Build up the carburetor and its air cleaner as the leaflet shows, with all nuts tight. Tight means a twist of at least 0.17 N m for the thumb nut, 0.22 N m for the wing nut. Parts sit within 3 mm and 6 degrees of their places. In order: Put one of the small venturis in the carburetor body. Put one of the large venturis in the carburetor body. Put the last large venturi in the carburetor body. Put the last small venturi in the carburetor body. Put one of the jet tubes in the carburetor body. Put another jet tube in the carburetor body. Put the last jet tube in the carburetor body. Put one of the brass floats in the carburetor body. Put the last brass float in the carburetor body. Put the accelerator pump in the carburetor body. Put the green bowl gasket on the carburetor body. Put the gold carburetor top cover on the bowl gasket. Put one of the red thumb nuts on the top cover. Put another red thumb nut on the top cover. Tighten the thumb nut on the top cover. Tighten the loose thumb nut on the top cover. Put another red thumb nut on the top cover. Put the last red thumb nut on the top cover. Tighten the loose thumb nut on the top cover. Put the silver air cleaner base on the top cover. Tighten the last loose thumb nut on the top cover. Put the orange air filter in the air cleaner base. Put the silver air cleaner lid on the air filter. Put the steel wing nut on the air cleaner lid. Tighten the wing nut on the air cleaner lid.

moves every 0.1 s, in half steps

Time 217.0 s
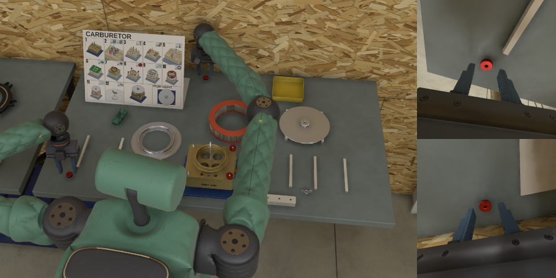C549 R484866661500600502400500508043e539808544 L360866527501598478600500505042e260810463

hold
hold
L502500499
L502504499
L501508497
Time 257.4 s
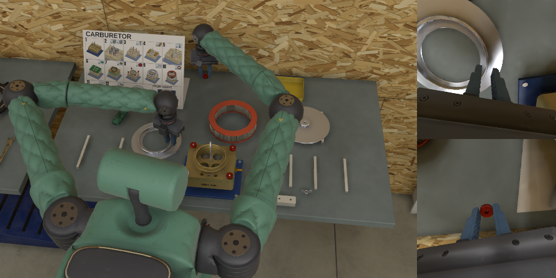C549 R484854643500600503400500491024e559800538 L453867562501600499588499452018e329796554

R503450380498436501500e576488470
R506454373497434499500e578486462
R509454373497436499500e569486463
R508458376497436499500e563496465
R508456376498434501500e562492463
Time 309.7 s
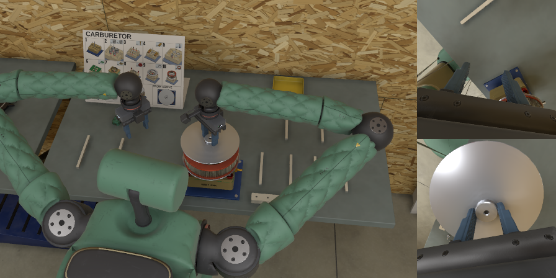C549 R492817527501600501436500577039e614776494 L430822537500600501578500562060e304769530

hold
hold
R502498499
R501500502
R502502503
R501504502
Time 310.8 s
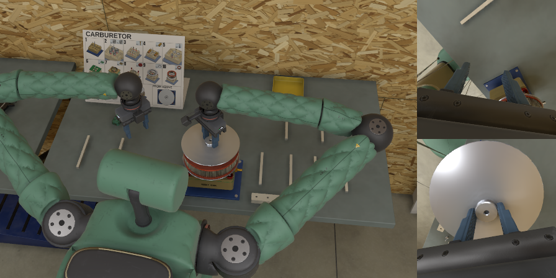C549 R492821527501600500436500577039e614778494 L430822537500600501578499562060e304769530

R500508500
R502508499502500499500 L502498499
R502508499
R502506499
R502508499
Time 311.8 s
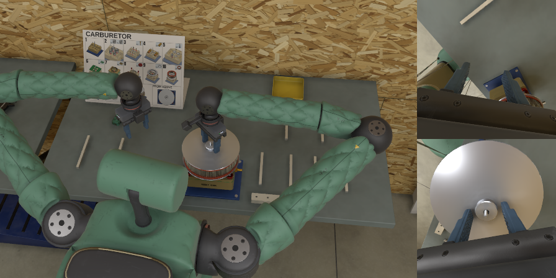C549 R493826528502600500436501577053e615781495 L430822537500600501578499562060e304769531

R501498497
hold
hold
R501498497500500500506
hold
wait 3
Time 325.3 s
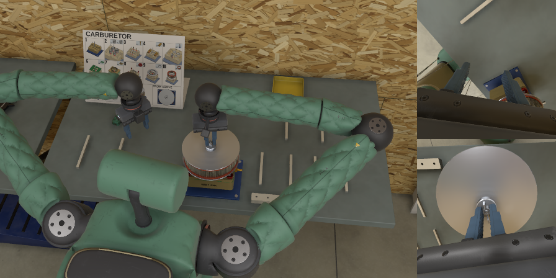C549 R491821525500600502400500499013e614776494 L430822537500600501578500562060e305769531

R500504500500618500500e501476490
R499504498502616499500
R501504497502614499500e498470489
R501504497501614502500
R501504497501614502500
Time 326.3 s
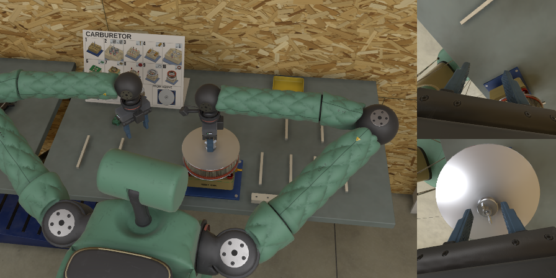C549 R494822527502600499498501600052e613763489 L430822537500600501578500562060e304769531

R501496497502454499500
R501496497500412500500
R502498499498388501500e506542516
R502498499500384500500
R501498497500386500500
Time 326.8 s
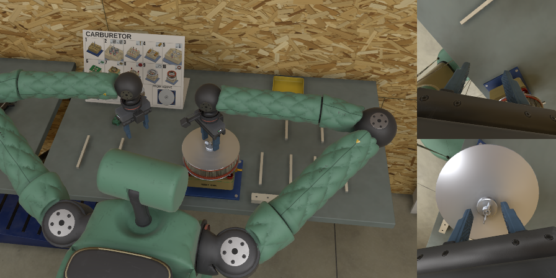C549 R492822527502600501431500572052e614769491 L430822537500600501578500562060e304769531

R499498496500384500500e500540517
R499498498500384500500
R501498497500384500500
R501498497500384500500e500540514
R502498499500384500500
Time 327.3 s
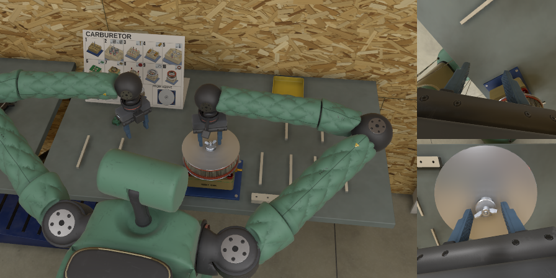C549 R491822525500600502403500476052e614778495 L430822537500600501578499562060e304769530

R502498499500384500500
R502500499500384500500e499538513
R501500497500386500500
R501498497500384500500
R501498497500384500500
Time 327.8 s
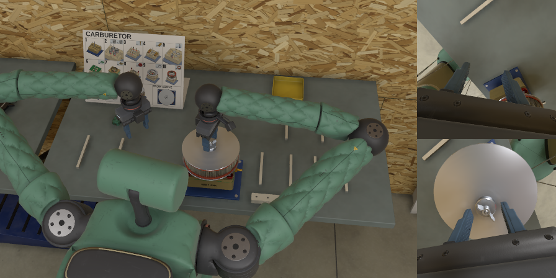C549 R492822523498600501471500404052e614787498 L430822537500600501578499562060e304769530

R502498499500382500500e496538512
R502498499500382500500
R501498497500384500500
R499500496500384500500e493534512
R501498497500386500500
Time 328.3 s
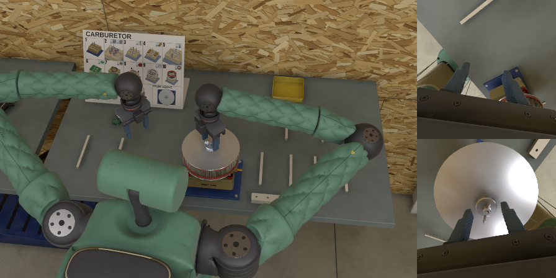C549 R494822523498600498569500427052e613796501 L430822537500600501578500562060e304769530

R501496497500384500500
R501498497501384502500
R502498499501386502500e496538508
R502498499500384500500
R501496497500384500500
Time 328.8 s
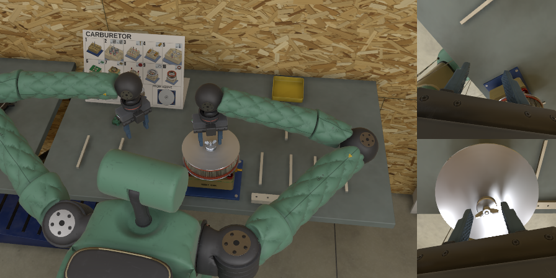C549 R495822525500600497597500524052e611804504 L430822537500600501578500562060e304769530

R499498496500384500500e492534510
R501498497500384500500
R502498496502394499500
R502498496501430502500
hold
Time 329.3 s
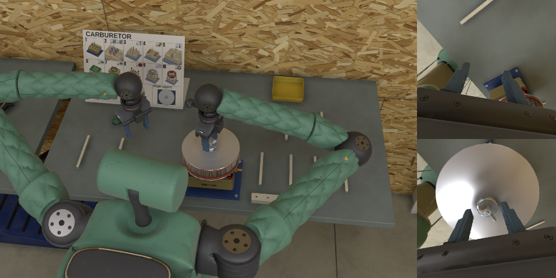C549 R494822527502600499540500592052e609811506 L430822537500600501578499562060e304769530

R501498497500496500500
hold
R501498497500500500460
R502498499500500500460
R502498499500500500460
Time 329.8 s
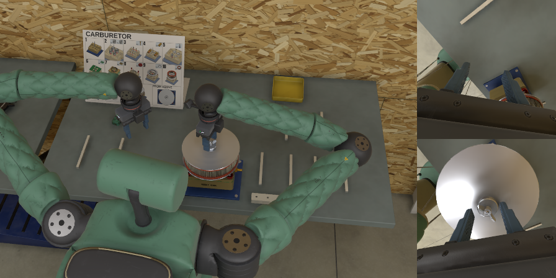C549 R494822527502600499538500592037e609811506 L430822537500600501578499562060e304769530

R501498497500500500463
hold
hold
hold
hold
R501496497500508500500
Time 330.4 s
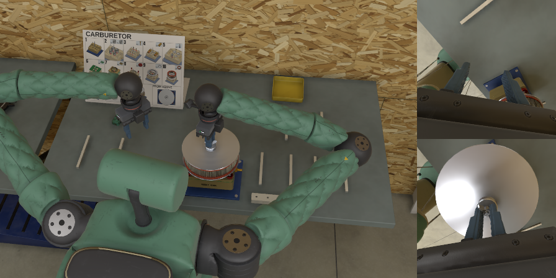C549 R494822527502600499538500592014e609811506 L430822537500600501578500562060e304769530

R501496497500546500500
R502496496500590500500e510478491
R502496496500612500500
R502498496500618500500
R502496496500616500500e511472488
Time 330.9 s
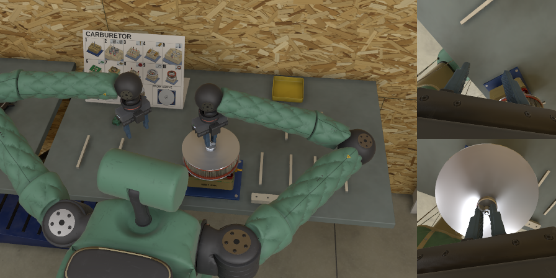C549 R495822526501600498590500543014e610806504 L430822537500600501578499562060e304769530

R502498496500618500500
R501498494500616500500
R501498494500616500500
R499498496500616500500e508474490
R499498496500616500500
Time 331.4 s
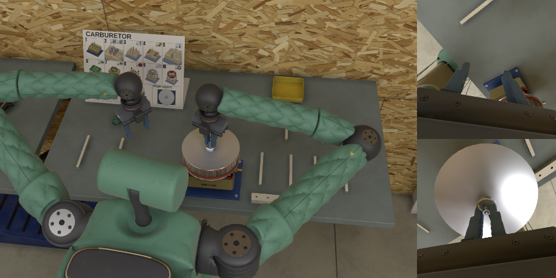C549 R495822524499600498582500443014e613797501 L430822537500600501578500562060e304769530

R498498497500616500500e506474491
R498498497500616500500
R498498497500618500500e505470489
R498498497500616500500 L501498497
R498498497500616500500
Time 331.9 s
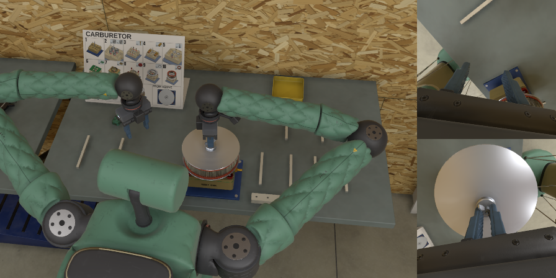C549 R493822523498600500502500400014e614789498 L430822537500600501578500562060e305769531

R498498497500616500500e503472491
R499498498500616500500
R499498498500618500500
R499498498500618500500e502476492
R499498498500616500500
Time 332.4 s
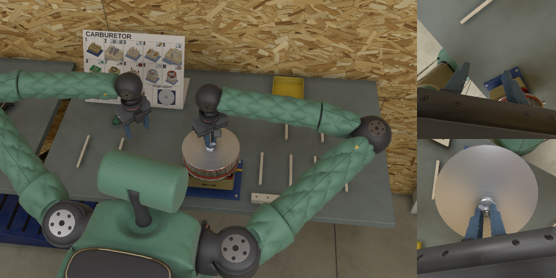C549 R491822524499600502414500449014e614780495 L430822537500600501578500562060e305769531

R499498498500616500500e501470490
R499498498500616500500
R500498500500616500500
R500498500500616500500e498468489
R500498500500618500500
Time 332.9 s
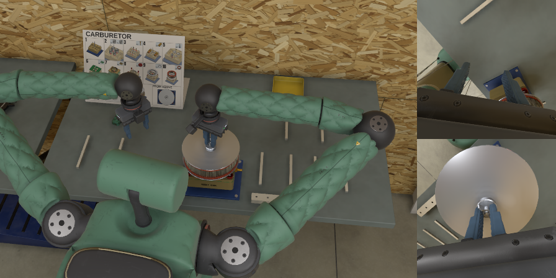C549 R492822527501600502418500557014e614772492 L430822537500600501578500562060e305769531

R500498500502616499500
R500498500502614499500e494470492
R501498497500608500538
R501498497500570500500
R501498497500528500500
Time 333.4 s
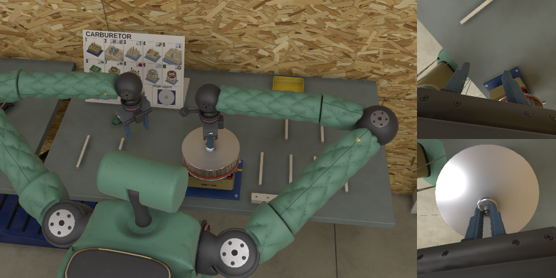C549 R493822527502600500495500600020e613764489 L430822537500600501578500562060e305769531

hold
hold
hold
R501498497502492499500
R501498497502454499500
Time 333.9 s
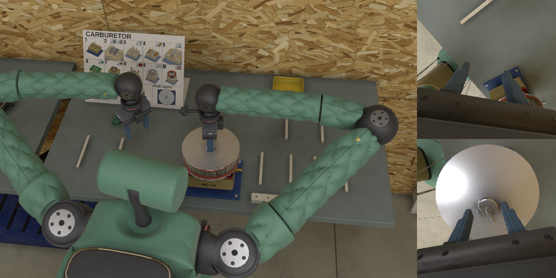C549 R493822527502600500496500600052e613763489 L430822537500600501578499562060e305769531

R501498497500410500500e502530513
R502498499498388501500
R503498498500386500500
R503498498500384500500e503540515
R501498497500384500500
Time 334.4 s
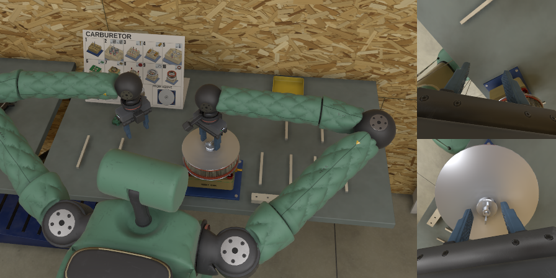C549 R492822527501600502418500557052e614772492 L430822537500600501578500562060e305769531

R499498498500384500500
R501500497500382500500e500544517
R501498497500386500500
R501496497500384500500e497534514
R501498497500384500500
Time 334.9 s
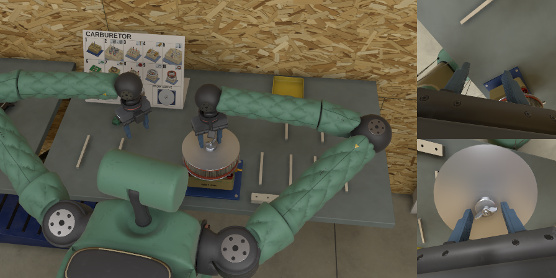C549 R491822525499600502406500466052e614780495 L430822537500600501578499562060e305769531

R501498497500384500500
R501498497500384500500e499536513
R502498499500384500500
R502498499500386500500
R501498497500384500500
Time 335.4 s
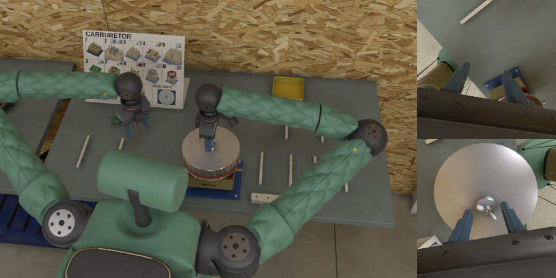C549 R492822523498600500493500400052e614789499 L430822537500600501578499562060e305769531

R501498497500386500500e496536512
R499496496501384502500
R502496496501386502500
R502498496500386500500e497536509
R501498497502384499500
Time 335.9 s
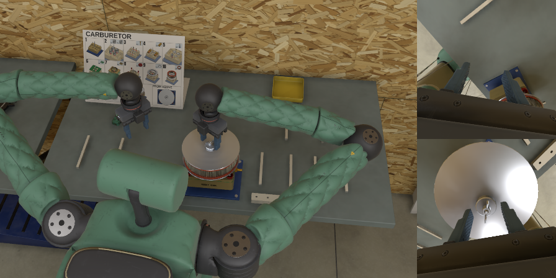C549 R495822523498600498583500444052e612797501 L430822537500600501578499562060e304769531

R501496497502384499500
R501498497500384500500e491536511
R501498497500384500500
R501498497500386500500
R502498499500386500500e492536510
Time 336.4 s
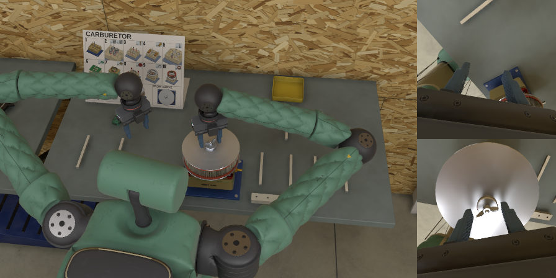C549 R495822525501600498594500533052e610806504 L430822537500600501578499562060e305770530

R502500499500384500500
R503498498500390500500
R502500496500432500500
R501498497500472500500
hold
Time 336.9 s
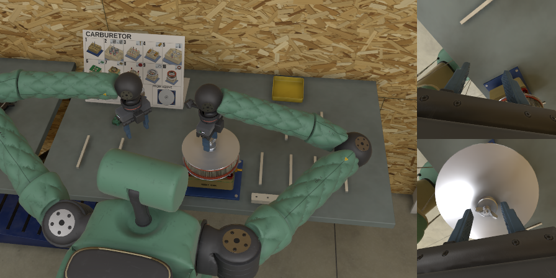C549 R494822527502600499539500592052e609812506 L430822537500600501578500562060e305769531

hold
R501498497500500500460
R502498499500500500460
R502498499500500500460
R501498497500500500460
hold
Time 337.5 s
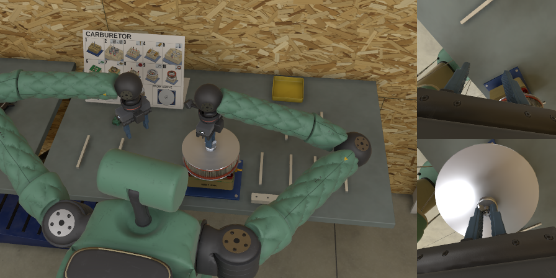C549 R494822527503600499538500592015e608812506 L430822537500600501578499562060e305769531

hold
hold
hold
R501498497501508502500
R501496497501546502500
R501496497500590500500e510478491 Le503504505
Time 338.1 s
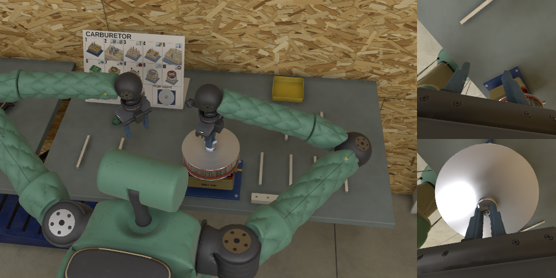C549 R495822527502600499550500586014e609811506 L430822537500600501578500562060e305769531

R501496497500610500500
R499496496500616500500
R499496496500616500500e508472490
R499496496500616500500
R499494496500616500500
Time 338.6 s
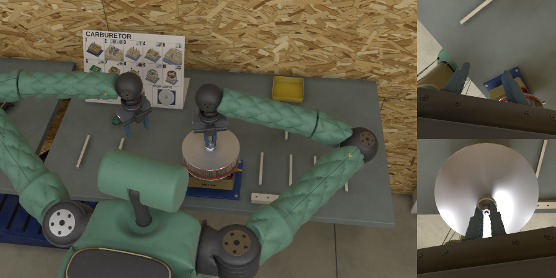C549 R495822525500600497600500502014e611802503 L430822537500600501578500562060e305769530

R499494496500616500500
R498494497500614500500e508470490
R498494497500616500500
R498494497500618500500
R498496497500618500500e503472491
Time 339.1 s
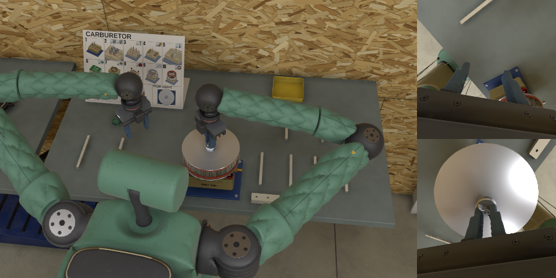C549 R494822523498600499552500415014e613794500 L430822537500600501578500562060e305769530

R498494497500616500500
R498494497500616500500
R498494497500618500500e503470491
R498494497500616500500
R498496497500614500500
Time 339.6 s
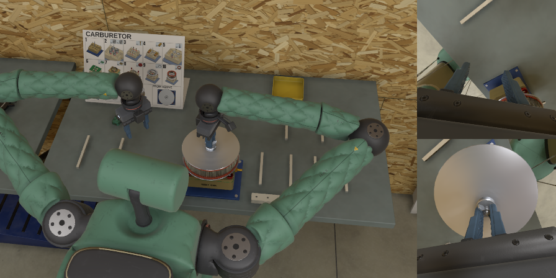C549 R492822524498600501451500413014e614785497 L430822537500600501578500562060e305769530

R496496498500614500500e500472493
R496496498500618500500
R497496499500618500500
R499496498500614500500e499474491
R499496498500614500500
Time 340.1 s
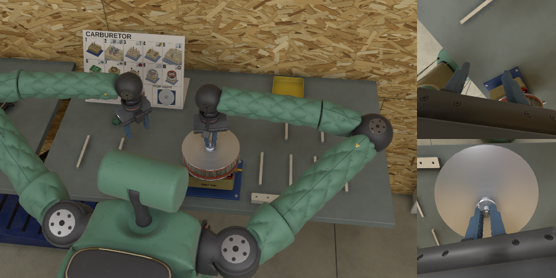C549 R491822526500600502400500498014e614777494 L430822537500600501578500562060e305769531

R499496498500616500500e498468489
R499496498500616500500
R501496497500616500500
R501496497500616500500e493468490
R501496497500616500500
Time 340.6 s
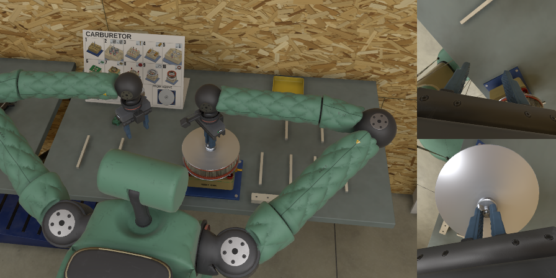C549 R492822527502600501449500586014e614768491 L430822537500600501578500562060e305769530

R501496497500608500538
R501496497500568500500
R501496497500526500500
hold
hold
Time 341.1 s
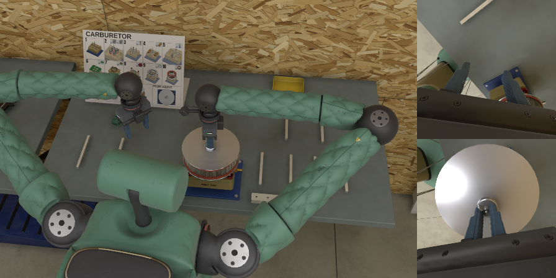C549 R494822527502600500498500600018e613763489 L430822537500600501578500562060e305769530

hold
hold
hold
R501498497500492500500
R501496497500454500500e501518509
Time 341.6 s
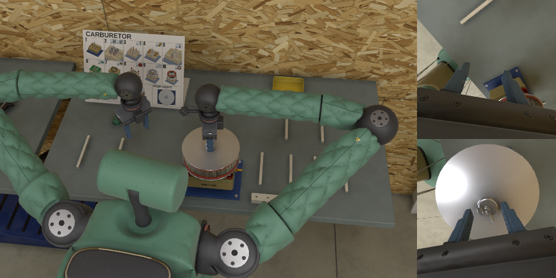C549 R493822527502600500496500600052e613764489 L430822537500600501578499562060e305769531

R501496497500412500500
R503498498500390500500e505538514
R503498498500384500500
R501498497500382500500
R499498498500382500500e501540519
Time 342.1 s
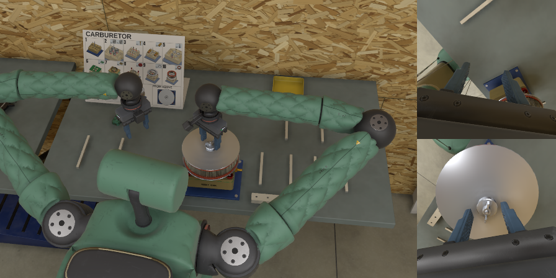C549 R492822527502600502418500557052e614772492 L430822537500600501578500562060e305769530

R499498498500384500500
R501498497500384500500
R501500497500382500500e500540514
R501498497500386500500
R501498497500384500500
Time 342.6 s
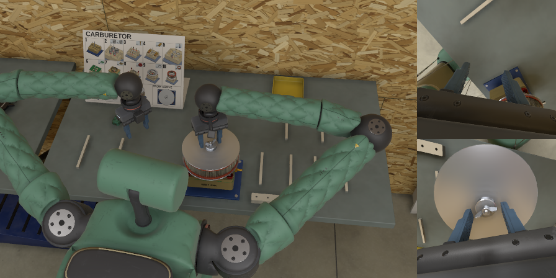C549 R491822525499600502406500467052e614780495 L430822537500600501578500562060e305769531

R502498499500384500500e499538513
R502498499500382500500
R501496497500382500500
R501498497500384500500e495536513
R499498498500384500500
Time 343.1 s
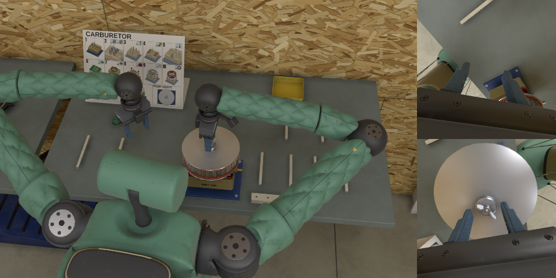C549 R492822523498600500493500400052e614789498 L430822537500600501578499562060e305769530

R501498497500384500500
R501498497500384500500
R501498497500384500500e496538512
R501498497500384500500
R501498497500382500500
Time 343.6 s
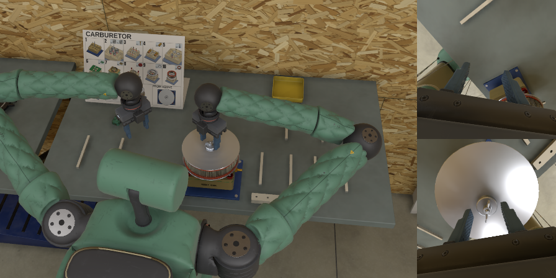C549 R494822524499600498582500443052e612797502 L430822537500600501578499562060e305769531

R501500497501382502500e496538508
R503498498501386502500
R502498496500386500500
R501498497500384500500
R499498498500384500500e491536511
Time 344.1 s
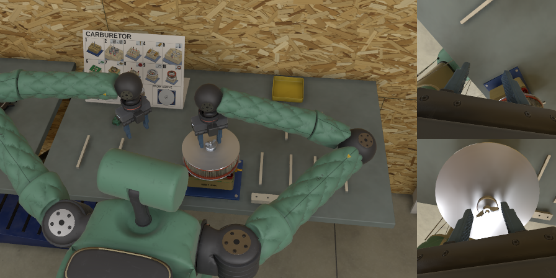C549 R495822526501600498590500543052e610806504 L430822537500600501578499562060e304769531

R501498497500384500500
R502498496500394500500
R501498497500430500500
R501498497500474500500
hold
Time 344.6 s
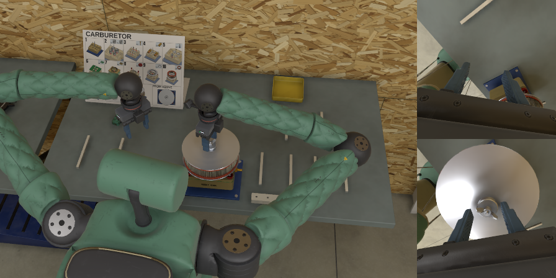C549 R494822527502600499539500592052e608812506 L430822537500600501578499562060e305769530

hold
R501498497501500502460
R502498499501500502460
R503498498500500500460
R502496496500500500469
R499496496500500500500
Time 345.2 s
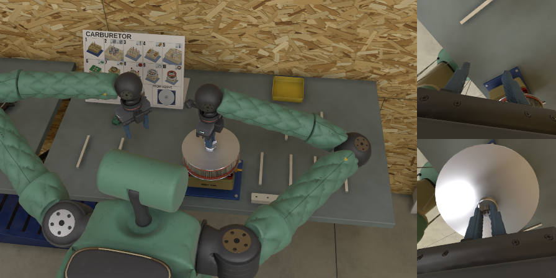C549 R494822527502600499538500592015e609812506 L430822537500600501578500562060e305769530

hold
R499496496500508500500
R499496496500546500500e504486495
R499496496500590500500
R499496496500612500500
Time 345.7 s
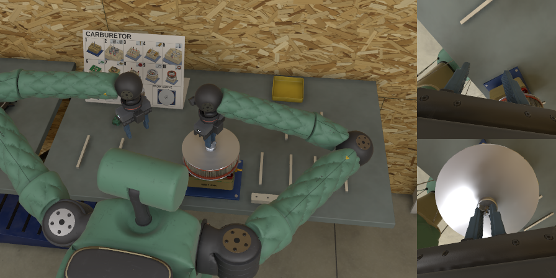C549 R495822527502600498566500575014e609809505 L430822537500600501578499562060e305768531

R499496496500614500500
R499496496500616500500e509470489
R499496496500618500500
R499494496500618500500
R499494496500618500500
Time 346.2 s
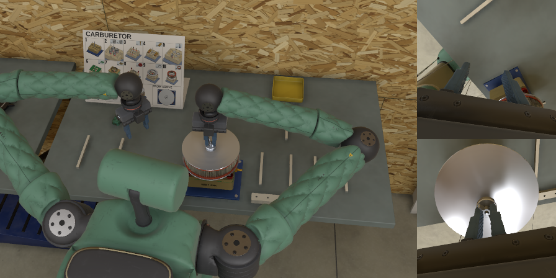C549 R495822525499600498598500482014e612801502 L430822537500600501578500562060e304769530

R499494496500618500500e505466489
R498494494500618500500
R497494495500618500500
R497494495500616500500
R497494495500616500500e503468491
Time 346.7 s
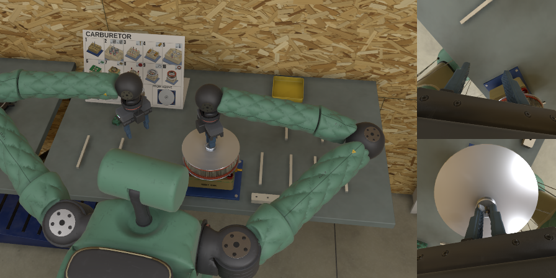C549 R494822523498600499533500406014e613793500 L430822537500600501578500562060e305769530

R498494497500618500500
R496494498500616500500
R496494498500618500500
R496496498501618502500e502470489
R496496498501618502500
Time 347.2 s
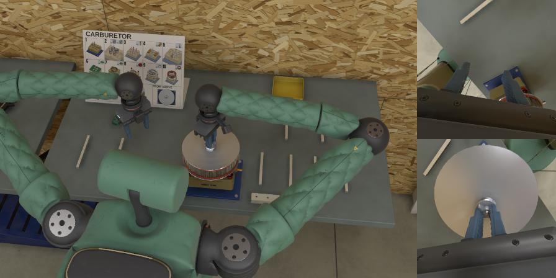C549 R492822524499600501443500418014e614784497 L430822537500600501578500562060e305769530

R496496498501616502500
R496496498501616502500e501472490
R497496499500618500500
R497496499500620500500
R497496499502616499500e501470490
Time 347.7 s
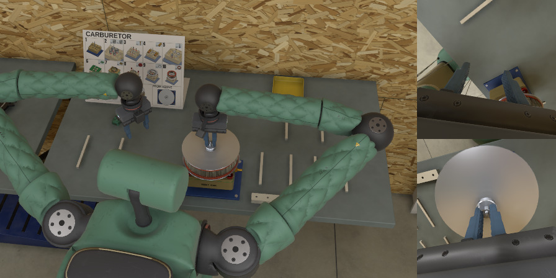C549 R491823526500600501402500518014e614776494 L430822537500600501578500562060e305769531

R497496499502618499500
R499496498502616499500
R500496500502618499500e495464489
R502496499502620499500
R502496499502608499538
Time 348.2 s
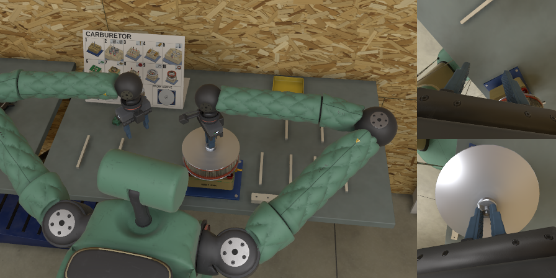C549 R493823527502600500467500594014e613766490 L430822537500600501578500562060e305769531

R502496499500570500500
R501496497500528500500
hold
hold
hold
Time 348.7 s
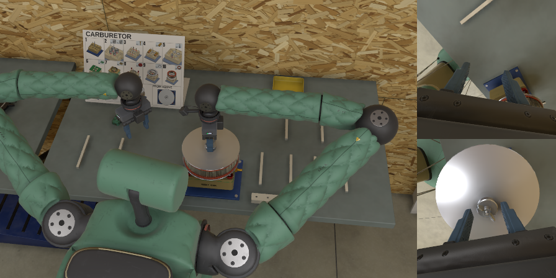C549 R493822527502600499498501600052e613763489 L430822537500600501578500562060e305769531

R502496499502492499500
R502496499500454500500e498514508
R501498497500410500500
R501498497500388500500
R502498496500386500500e504542517
